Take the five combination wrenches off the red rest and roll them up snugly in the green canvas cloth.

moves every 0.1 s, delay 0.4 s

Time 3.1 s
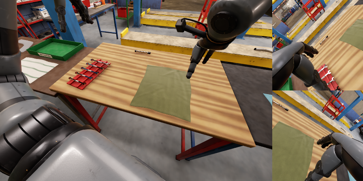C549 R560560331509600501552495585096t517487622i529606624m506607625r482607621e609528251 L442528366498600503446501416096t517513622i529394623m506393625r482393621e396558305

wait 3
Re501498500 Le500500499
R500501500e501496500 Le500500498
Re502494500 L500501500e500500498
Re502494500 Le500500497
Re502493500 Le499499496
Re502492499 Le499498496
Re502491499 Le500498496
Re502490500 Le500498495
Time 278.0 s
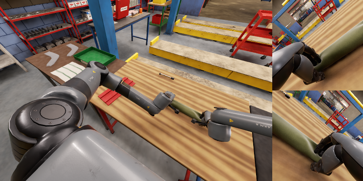C549 R609652315519597513558479579028t517524624i526569625m506569624r485569621e618541240 L557647352508598517440518422028t517476624i526431625m506431624r487460567e456573336

Lm500501500
Rm500499500
hold
R501503501501500500500t500502500i500498500m500497500r500497500 Lt500497499i500501500m500503500
Rt500504500i500495500m500495500r500495500 L501503501501500499500t500494500i500503501m500505500
R502503502502500499500m500495500 L502503502503500498500t500495500m500505500
R503502503504500497500t500504500i500495500m500494500r500495500 L502503503504500498500t500496500i500504500m500505500
R503502503505500496500t500504500i500495500m500494500r500495500 L502503504504500497500t500496500i499506500m500505500
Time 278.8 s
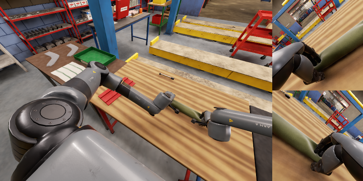C549 R609652315519597513558478579027t517525623i526569625m506569625r485569621e618541240 L558647353507598517440518422028t517476624i526431624m506431624r487460567e456573336

R503503503505500496500t500504500i500495500m500494500r500495500 L502503504504500497500t500496500i499506500m500505500
R500504503505500497500t500504500i500495500m500494500r500495500 L502503503505500497500t500496500i500505500m500505500
R501503503505500497500t500504500i500495500m500494500r500495500 L502503504505500497500t500496500i499506500m500505500
R503502504504500497500t501504500i499495500m500494499r500495500 L502503505505500497500t500496500i499506500m500505500
R505501505503500496500t501503501i499494500m500493499r500495500 L501503505503500497500t500495500i499506500m500505500
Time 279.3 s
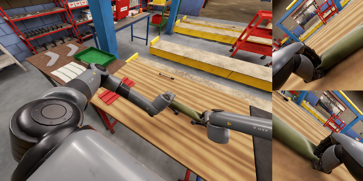C549 R610652317523596519556471577014t516530623i525562625m506560625r486561621e618543240 L558647354512597523441525423014t517469624i525437625m506439625r487460567e455575335

R502502502502501497500t500504500i499494499m500494499r500495500 L500503503502499498500t500495500i499507500m500506500
Rt500506500i499493499m500494500r500495500 L501503502t500499500i499508499m500506500
R503503500t500502499i499493498r500495500 Li499508498m500507499
R503503501500500500500t500505499i500496499m500497499 Lt500492498m500504498r500500499
Rt501511497i500494498m500496497 Lt501486496i499507497m500505496r500500497
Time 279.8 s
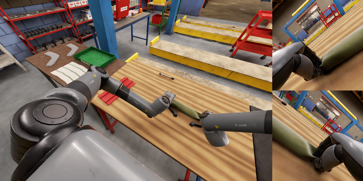C549 R611651318528593526554463575003t516534624i524555625m506553625r487553621e606533257 L559646354517594530442534426004t517465624i524444626m506445625r487460567e456578334

R501503500t501515496i499493497m500495497 L499504501t502483495i499508497m500506496
Rt501516495i499492497 Lr500500497
Rt501515496 Lr500500497
Lr500500497
R502503501 L500504502r500500497
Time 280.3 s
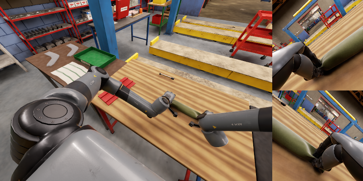C549 R611651318528592527555462575001t517534624i524553625m506551626r487548621e602532261 L560646355517594531443535426001t517466625i524449625m506448625r487460565e456578334

Lr500500497
hold
Lr500499497
Rt502517494i499489496m500493497e483495514 Lt502481494i499508497m500507496r500499498
R502502501499500500500t503527489i499484493m500490495 L500503502t503472490i499513495m500511494r500498499
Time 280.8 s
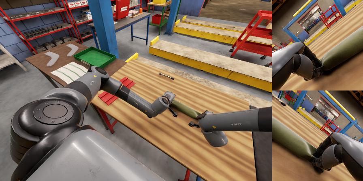C549 R611651318528592527555462574001t517535625i524553626m506552626r487548621e602532261 L559646355517594531443535426001t516466625i524449625m506449625r487460561e455578334

R503500501498500501500t504534485i498480491m500488494e500497499 L500501502499500501500t505464484i499517492m500515491
R504498502497501502500t505534484e509497491 L501498503497500502500i499518492
R504496502497500502500i498480491e507494492 L502495503496500503500r500500499
R505493503496500502500m500487493e505492492 L502493504496500503500m500515491
R504492504495500503500e505490491 L502493506496500503500
R504491505494500503500e504489492 L502492507495500504500
